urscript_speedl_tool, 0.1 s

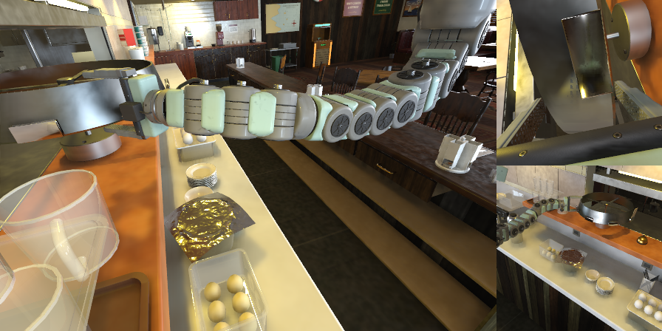R -320 133 513, -93 0 37, 0 100 0, 105. Base. Camera 1713, -3 51 86, 100 6 0

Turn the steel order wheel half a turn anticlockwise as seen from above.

speedl(in_tool([0.000, 0.000, 0.000, 0.00, 0.00, 0.00]), a=5)
rq_move(46)
set_base([0.000, 0.000, 0.00])
